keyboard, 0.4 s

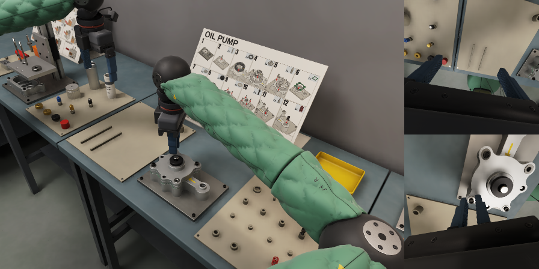R -60 533 639, 0 100 -1, -18 -1 -98, 16. L -282 405 818, -1 100 0, 77 0 -64, 110. Base. Camera 1388, 2 61 79, 100 -3 0

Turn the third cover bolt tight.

R> q27
